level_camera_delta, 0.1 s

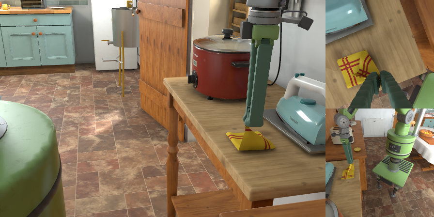R 218 306 736, 0 100 0, -5 0 -100, 1. Camera 1287, 0 36 93, 100 -1 0

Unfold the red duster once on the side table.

R502504483500524500499
